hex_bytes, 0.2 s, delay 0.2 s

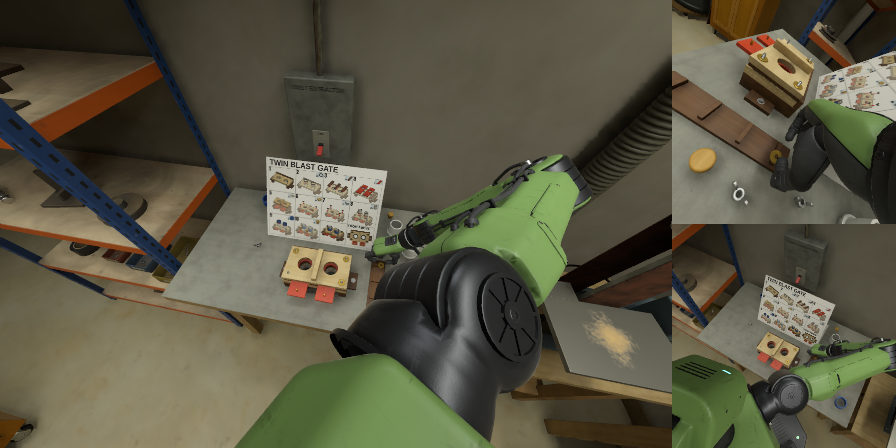R 156 710 391, 0 100 0, -99 0 17, 16, tips 17 25 106, 17 69 107, 6 43 74, -10 40 66. Base. Head -49 52. Camera 743, 0 78 62, 100 0 0

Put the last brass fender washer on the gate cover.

7FE7FA818800800800D50800800800800800800800800800800800800800800800800800
